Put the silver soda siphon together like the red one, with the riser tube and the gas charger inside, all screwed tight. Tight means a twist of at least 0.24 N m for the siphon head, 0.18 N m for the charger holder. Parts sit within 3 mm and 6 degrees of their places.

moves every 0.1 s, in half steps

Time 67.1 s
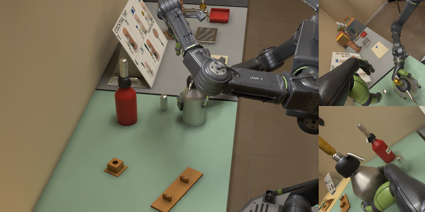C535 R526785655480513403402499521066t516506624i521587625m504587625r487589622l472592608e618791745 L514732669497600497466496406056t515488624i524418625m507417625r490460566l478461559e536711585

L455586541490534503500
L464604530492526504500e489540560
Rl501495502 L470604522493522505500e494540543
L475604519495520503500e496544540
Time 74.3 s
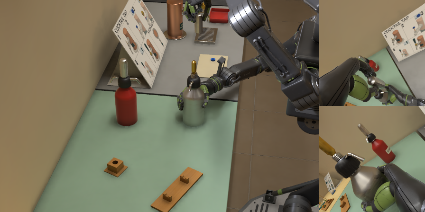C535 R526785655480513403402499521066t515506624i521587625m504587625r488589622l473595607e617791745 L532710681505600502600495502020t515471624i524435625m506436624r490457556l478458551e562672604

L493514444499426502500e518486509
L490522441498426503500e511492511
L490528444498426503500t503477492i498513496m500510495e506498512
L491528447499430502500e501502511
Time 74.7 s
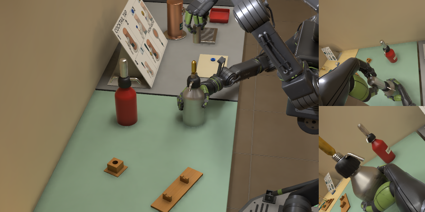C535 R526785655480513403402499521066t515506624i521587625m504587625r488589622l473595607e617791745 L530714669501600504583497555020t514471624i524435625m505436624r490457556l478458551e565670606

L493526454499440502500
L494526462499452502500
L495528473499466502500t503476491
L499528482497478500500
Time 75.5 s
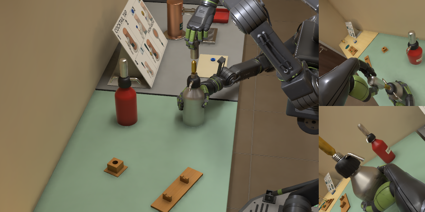C535 R526785655480513403402499521066t515506624i521587625m504587625r488589622l473595607e617792745 L528723660498600502553499585020t515470624i523435625m506436624r490457556l478458551e563672607

L501514498
L500532500500500503500t503475491i498515495
L500544500
L501548498e490508503
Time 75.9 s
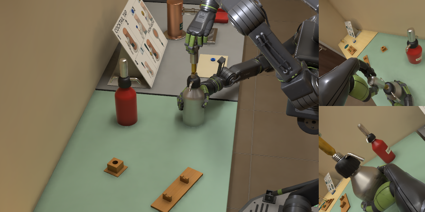C535 R526785655480513403402499521066t515506624i521587625m504587625r488589622l473595607e617792745 L528730660497600502554499584020t515470624i523435625m506436624r490457556l478458551e561673607

L501544498
L501536498
L501520498
L502504497
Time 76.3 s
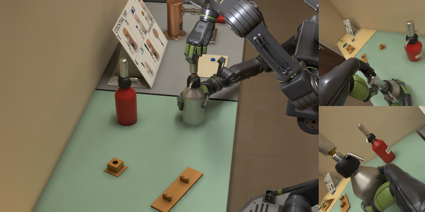C535 R526785655480513403402499521066t515506624i521587625m504587625r488589622l473595607e617791745 L527738660497600502553499584020t515470624i523435625m506436624r490457556l478458551e559675607

hold
hold
L502504497502500501500
L502510497503500502500
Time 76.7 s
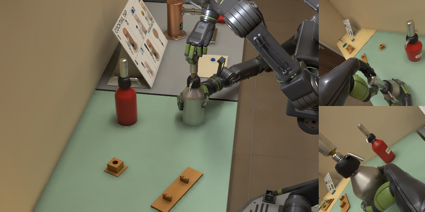C535 R526785655480513403402499521066t515506624i521587625m504587625r488589622l473595607e617791745 L528738659497600503554499584020t515470624i523435625m506436624r490457556l478458551e559675607

L502512497
L502510497500508500500
Rt502547490i500477499r500492499l500497501 L502506497500548500500
L500502497501590498500e492500423
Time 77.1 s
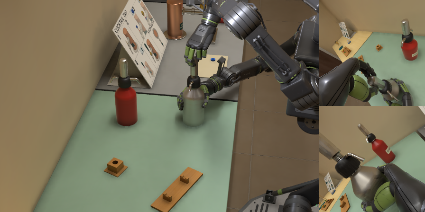C535 R526785655480513403402499521066t515506624i521587625m504587625r488589622l473595607e617792745 L528740659497600504566499575020t515471624i523435625m506437624r490457556l478458551e558675603

L501502496501610498500
L501502496500616500500t502474490m500511496
L500502497500618500500e476544387
L498502499500618497500
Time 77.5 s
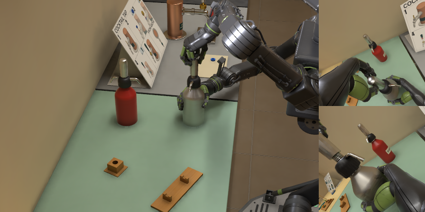C535 R526785655479513403402499521066t516506624i521587625m504587625r487588621l472595607e618791745 L527740659502600505600498500020t515471624i523435625m506437624r490457556l478458551e555680580

L499502502496610492500
L499500502493602489500e475562450
L501500506490600490500e464572477
L504498508486604492500e442598506
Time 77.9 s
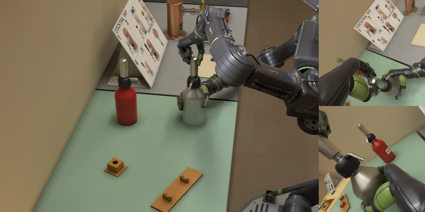C535 R526785655479513403402499521066t515506624i521587625m504587625r487588621l472595607e618792745 L527740659509599495570490429020t515471624i523435625m506436624r490457556l478458551e548695568

L503498505483608492500e441596530
L506498505482612496500t502475491i498514495m500510496
L512498504482616501500
L513496503481618505500t502475491i499512496m500509497
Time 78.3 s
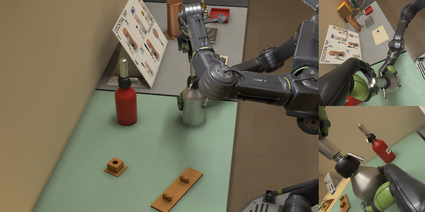C535 R526785655479513403402499521066t515506624i522587625m504587625r487588621l473595607e618792745 L527740660499597478495478403021t515473625i523436624m506437623r490457556l478458551e538709577

L513496500482618506500t501479493i499509497m500506498e486504570
L511496496489616507500t501482494i499507498m500504499e490504558
L506496492495614503500t501485496i499506499e492510552
L505498491496614502500i499506499m500504500e498498544
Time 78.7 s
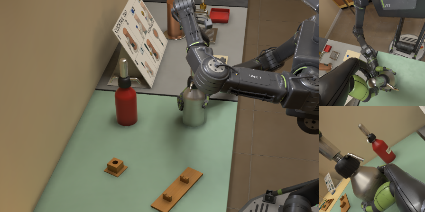C535 R526785655479513403402498521066t515506624i522587625m504587625r487588621l473595607e618792745 L528740659476595483423470444022t514473624i523435624m506436624r490457556l478458551e536712589

L503498492498594503500t501492498i500504499m500502499e505478532
L502498497499550502500t500499500i500501500m500501500e506480515
Lt500501500i500498500m500498500
Lt500503500i500496500m500496500
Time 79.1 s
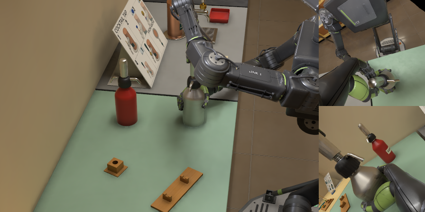C535 R526785655479514403402499521066t516506624i522587625m504587625r487588621l473595607e618792745 L528740659471595495406470482025t514475625i524435625m506436624r490457556l478458551e536709593

Lt501509499i500490500m500489500r500501502l500501501
L503498500499500502500t501510499i500489500m500489500r500503503l500502503
Lt501506500i500494501m500493501r500502506l501502506
Lt501501500r500501504l500501504
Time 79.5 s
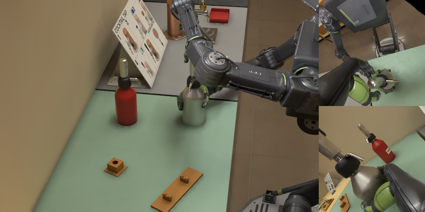C535 R526785655480513403402499521066t516506624i521587625m504587625r487588621l473595607e617792745 L528740659470595494406470482045t514484624i524424625m506425624r490460559l478460554e536709594

L502498501500478500500r500500503
L502496504500432500500t500498500r500500502l500500502
L499496504500398503500r500500502e507486462
L499498504500386503500t500499500r500500502
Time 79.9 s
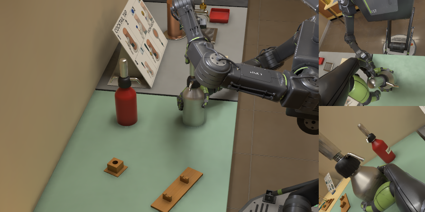C535 R526785655480513403402499520066t516506624i521587625m504587625r487588621l473595607e617792745 L528740659475595481424469444043t515483624i524425626m506424625r490460563l478460557e537707589

L499498504500384500500r500500502l500500501e513476457
L496496505501384498500r500500502
L496496505502384501500r500500502l501500501
L496498502502386501500e524464473
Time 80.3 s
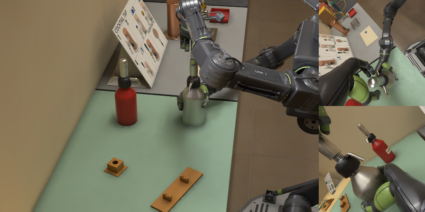C535 R526785655480513403402499520066t516506624i521587625m504587625r487588621l473595607e618791745 L527740660498595468495468405043t515482624i524425626m506424625r490460565l478460559e540702581

L496498499502384501500
L496496499500384500500l500501501
L498496499500386500500e525454504
L498498496500384500500
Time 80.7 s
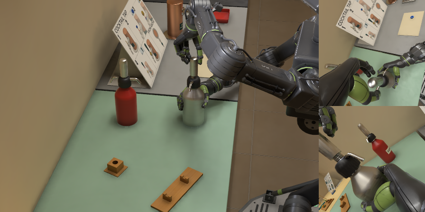C535 R526785655480513403402499520066t516506624i521587625m504587625r487588621l473595607e617791745 L527740660523595478570468436043t515482624i524425626m506424625r490460566l479461560e546692579

L498498496502384501500e527454521
L499498494499384502500
L501496493500384500500t500495500i500505500m500504500e525460540
L501498493500384500500
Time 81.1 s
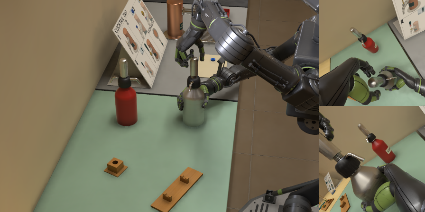C535 R526785655480513403402499521066t516506624i521587625m504587625r487588621l473595607e617792745 L527740659531595504594469513041t515481624i524426626m506425625r490460566l479461560e552683585

L503498492500384500500t500495500i500502499m500505500e520470549
L505498494499386502500t501489498i500506499m500505499r500500499l500500499e519474550
L505498497499408502500t500498500i500504500m500503500r500501500l501500500e514482541
L504498498500452500500t500502500m500504500r500501500
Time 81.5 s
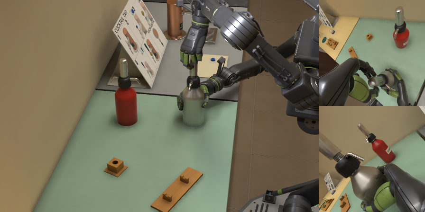C535 R526785655480513403402499520066t516506624i521587625m504587625r487588621l473595607e617791745 L527740659518595525555469577027t515474624i524432625m506431624r490460566l479461559e556677594

L500498500500508500500i500504501m500503501
L499498502500562500500i500499500m500504500r500499500
L499498504500598500500t501483497i499508498m500506498r500499499l500500499e484520462
L501500506500612500500t503465488i498516494m500514494r500500497l500500498
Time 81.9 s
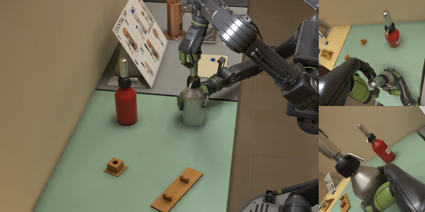C535 R526785655480513403402499521066t516506624i521587625m504587625r487588621l472595607e617791745 L526740659526595517579469553026t515475624i523434625m506435625r490460566l479461559e554679590

L502500507500618500500t505455479i497523491m499519490r500500497l500500497e479532456
L504500508500618500500t504463484i497519493m499518492r500500497
L507500508501618498500t502470488i498515495m500515493r500500497l501499497
L506500505501618498500t502476492i498513496m502512495r500500497e473546469
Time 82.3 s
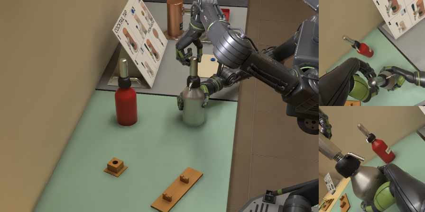C535 R526785655480513403402499521066t516506624i521587625m504587625r487588621l472595607e618791745 L527740660529595490591469471021t516472624i523435625m504435625r490460562l479461556e548688581

L508500503501618498500t501477492i499512496m502510496r500500497l501499498e476544479
L510500503501618498500t501478493i498511497m501509496r500500497l500500498e475546490
L512502501500618500500t500484495i499508498m500507497l500500498e473546499
L510502500498618499500m500507497r500499497l500500498e473544512
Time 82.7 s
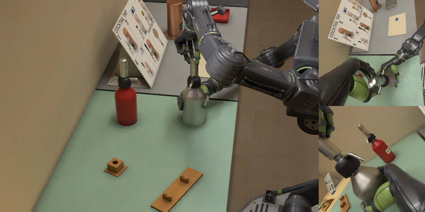C535 R526785655479513403402499521066t516506624i521587625m504587625r487588621l472595607e618792745 L527740660510595471534470411022t515472624i524435625m506435625r491460559l479460553e543697578

L511500499498618499500t501485496m500508497l500499498e474542523
L511500496498618499500t501484495i498509497e478536531
L509500495498618499500t502480494i498510497m500509496r499499499e481530541
L508500493498618499500t502482494l500499499e484526543
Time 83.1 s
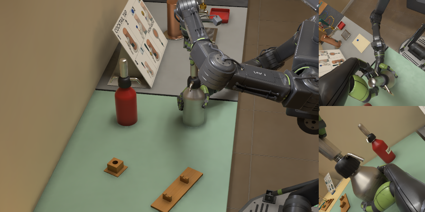C535 R526785655479513403402499521066t515506624i522587625m504587625r487588621l473595607e618792745 L528740660484595474452469418023t515473624i524435625m505435624r490459557l479459551e538705584

L506500492500616500500t502481494r499498499e488520541
L505500494499612502500t502482495i498509498m501508497e491516544
L505500494499588502500t501490498i499505499m500504499r500499500e493510538
L502498497497546500500t500499500i500501500m500501500r500501500
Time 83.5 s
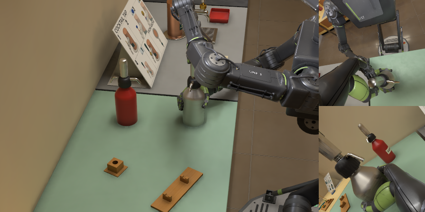C535 R526785655479513403402499521066t515506624i522587625m504587625r487588621l473595607e618792745 L528740659470595494408470477023t515473624i524435625m505435624r490457556l478458551e536709592

L501498496497514500500t500502500i500498500m500498500
Lt500503500i500496500m500495500r500501500
Lt500508500i500490500m500490500r500501502l500501502
Lt501508500m500490501l501503503
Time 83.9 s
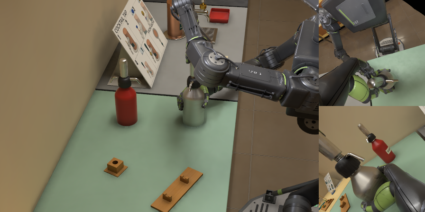C535 R526785655479513403402499521066t516506624i521587625m504587625r487588621l473595607e618791745 L528741659470595494406470483032t514477624i524431625m505430624r490459556l478459551e536709593

L502498501t500505500m501494501r500501506l500501504
Lr500501504l500501503
L502498501502478501500l500500505
L502496504502432501500r500500502
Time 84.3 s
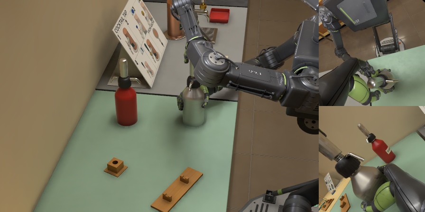C535 R526785655480513403402499521066t516506624i521587625m504587625r487588621l473595607e618791745 L528741659470595493408469476043t515483624i524425625m506424625r490460562l478461556e536709593

L501496506500398500500r500500502l501500504e507486465
L498496506500386500500r500500502
L498498506500384500500r500500502e515476458
L498498503500384500500r500500502
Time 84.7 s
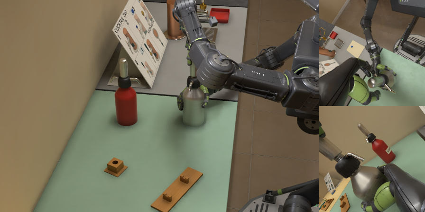C535 R526785655480513403402499521066t516506624i521587625m504587625r487588621l473595607e618792745 L527741660485595472455469417043t515483624i524425625m506424625r490460564l479461560e538705585

L496498502502384501500
L496498502502384501500e522464472
L496498499500384500500
L497496498500384500500e526456493
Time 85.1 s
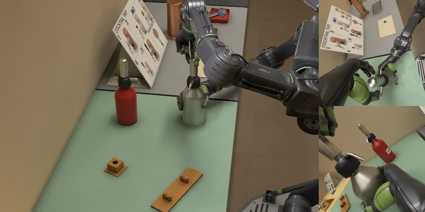C535 R526785655480513403402499521066t516506624i521587625m504587625r487588621l473595607e617791745 L527741660512595471536468412043t515483624i524425625m506424625r490460565l479461560e543697579

L497496498502384501500
L498496496502386501500e526454513
L498498496500386500500
L498498496500384500500e526456535
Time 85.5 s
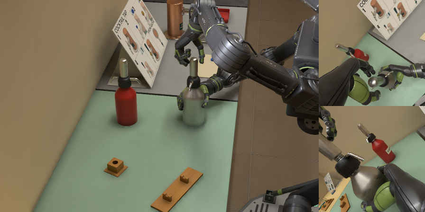C535 R526785655480513403402499521066t516506624i521587625m504587625r487588621l473595607e617791745 L527740659530595490590469471043t515483624i524425625m506424625r490460565l479461560e549688581

L501498496500384500500t500495500i500505500m500505500
L503496492499384502500e523464546
L503498492500384500500t500495500i500505500m500505500e520468549
L505498494500384500500t501489498i499505499m500505498r500499499l500500499e519474550
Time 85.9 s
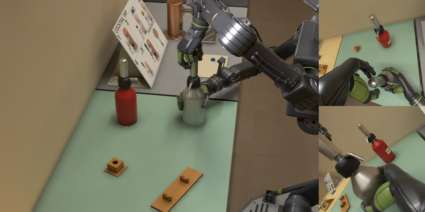C535 R526785655480513403402499521066t516506624i521587625m504587625r487588621l473595607e617791745 L527740659526595517580469552034t515478624i524429625m506429625r490460565l479461560e554679590

L507498495498406499500t500498500i500503500m500504500r500500501l500501500e514484541
L504496498499452502500i500504500m500505500r500500501
L500498500500510500500t500504501i500498501
L499500502500566500500t501492499i499503500m500503499l500499499
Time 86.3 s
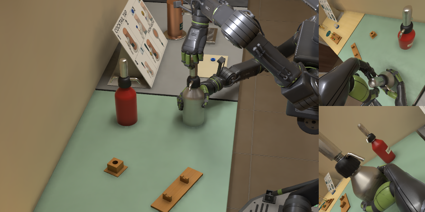C535 R526785655480513403402499520066t516506624i521587625m504587625r487588621l473595607e617791745 L527740659518595525556469577028t514476624i524433625m506434625r490460566l479462560e556677594

L498500503500602500500t503472491i498512496m500511495r500500498l501499498e482522458
L501498506500616500500t505459483i498521493m499517492r500500497l501500497
L502498507500618500500t503467486i498517494l501500497e477532454
L504498508501618498500t502473490i498513496m499515494r500500497
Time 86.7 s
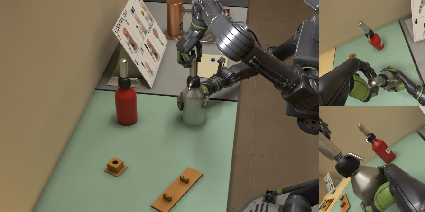C535 R526785655480513403402500521066t516506624i521587625m504587625r487588621l473595607e617791745 L526741659531595503595469511022t516472624i524435625m505434625r490460564l479461557e551683585

Rt500547490r501491500l501496501 L505498507501618498500t502474490i498512496r500500497l501500497e476542463
L506498505501618498500t501476492i499511497m500514495r500500497l500500498e475544470
L509498505501618498500t501479493i499509497m501512495r500500497l500500498e475546480
L509498502500616500500t500483495i499507498m501510496r500500497l500500498e473548492
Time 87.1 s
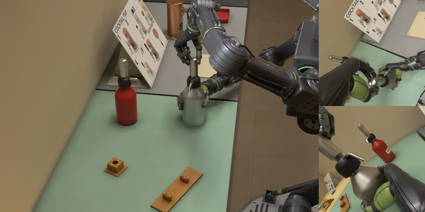C535 R526785655479513403402499521066t516506624i521587625m504587625r488588621l473594607e618792745 L527741660522595478567469433022t515472624i524435625m505434625r490460560l479461554e546692579

L510500500500616500500t500487496i499506498m501508496l500499498e473548502
L510500500498618499500t500488497i499505499m500509497r500499498e475544513
L511498499498618499500m500508497l500499499e476538524
L511498496498618499500t501484495i499507498m500510496l500499499e478534531
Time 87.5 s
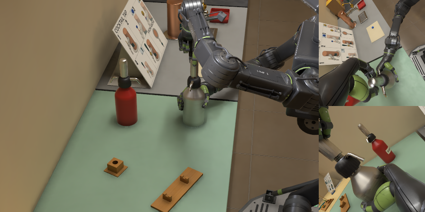C535 R526785655479514403402499521066t516506624i522587625m504586625r488588621l473594607e618792745 L527741660496595469490469405024t515473624i524434625m506434625r491460558l479460552e540702581

L509498495500618500500t501482495r499499499e480530538
L508498496500618500500t501483495l500499499e484524543
L507498495498618499500t501482494i498507498m500511496r499499499e489518547
Rm500488498l500495502 L506498492497616500500r500498499e491514547
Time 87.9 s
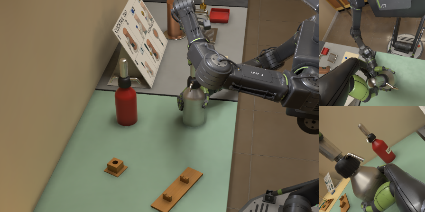C535 R526785655479514403402499521066t516506624i522587625m504586625r488588621l473595607e618792745 L528741659474595484420470448023t515473624i524435625m506434625r490459557l478459551e537707589

L503498492499594502500t500490497i499504499m500506498r500499500e494512536
L501498496499548502500t500499500i501500500m500501500r500501500
Rl500497501 L501498498499514502500t500502500i501498500m500498500
Lt500504500i500496500m500495500
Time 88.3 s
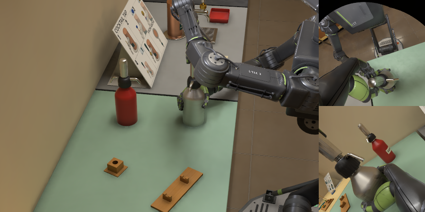C535 R526785655479514403402499521066t515506624i522587625m504587625r488588621l473594607e618792745 L528741659470595496406469487026t515474624i524434625m506433625r490459556l478458551e536709594

Lt500508500i500491500m500490500r500500502l500501501
Lt501508500m500491500r500501506l500501503
Lt501505500m500495500r500500505l500501503
Lr500500503l501501505
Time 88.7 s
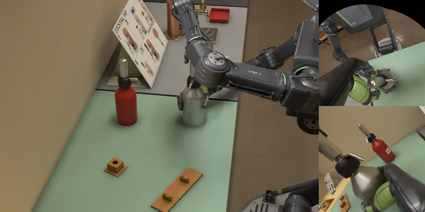C535 R526785655480513403402499521066t515506624i522587625m504587625r488588621l473594607e617792745 L528741659469595496406469487043t515482624i524425625m506424625r490460561l478460553e536709594

L502498501500478500500r500500502
L502496504500430500500r500500502l500500503
L501496506500396500500r500500502l500500502e507484465
L501496506500384500500r500500502l500500502
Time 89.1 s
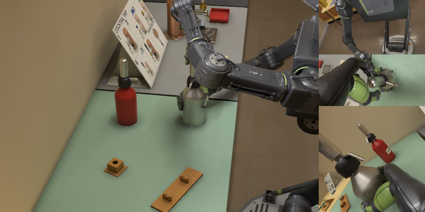C535 R526785655480513403402499520066t515506624i522587625m504587625r488588621l473594607e617792745 L528741659474595482421469447043t515483624i524425625m506424625r490460563l478460557e537708589

L499496507502382501500r500500502e513476457
L498498506502384501500r500500502
L496498502502384501500e520470465
L494498501500382500500l501501501
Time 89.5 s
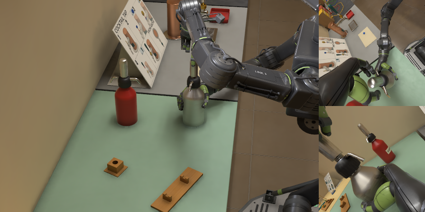C535 R526785655480513403402499520066t515506624i522587625m504587625r488588621l473594607e617792745 L527741660497595469491469405043t515483624i524425625m506424625r490460566l478460559e540702581

L496496499500382500500e525458481
L496498499502384501500
L496498499502384501500e527454501
L497498498500382500500
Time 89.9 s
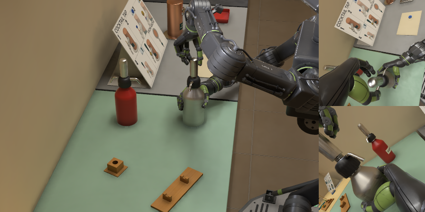C535 R526785655480513403402499520066t515506624i522587625m504587625r488588621l473594607e617792745 L527741660522595478568469434043t515483624i524425625m506424625r490460566l479461560e546692579

L498498496500382500500
L499498494500384500500e525454533
L502496494500384500500t500495500i499504500m500504500
L503496492499382502500
